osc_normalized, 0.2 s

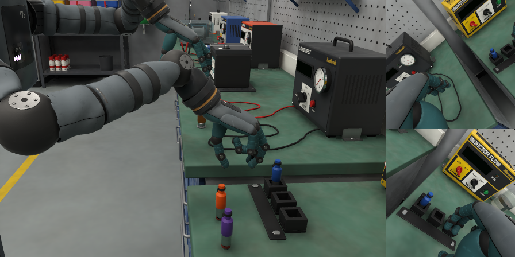R 565 -169 122, 8 0 -100, 100 0 8, 35, tips 15 22 124, 24 72 125, 6 72 125, -10 40 66, -21 39 59. L 466 68 249, 0 0 -100, -100 0 0, 96, tips 15 12 123, 21 -106 124, 4 -106 125, -13 -107 122, -28 -104 102. Camera 434 -775 426, 6 93 -36, 100 -6 1

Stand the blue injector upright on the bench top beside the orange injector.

[0.244, 0.163, -0.011, 0.000, 0.000, 0.000, 0.27, 0.000, 0.000, 0.000, 0.000, 0.000, 0.000, 0.000, 0.000, 0.000, 0.000, 0.000, 0.000, 0.000, 0.000, 0.000, 0.005, 0.004, -0.002, 0.000, 0.000, 0.000, -1.00, 0.000, 0.000, 0.000, 0.000, 0.000, 0.000, 0.000, 0.000, 0.000, 0.000, 0.000, 0.000, 0.000, 0.000, 0.000]
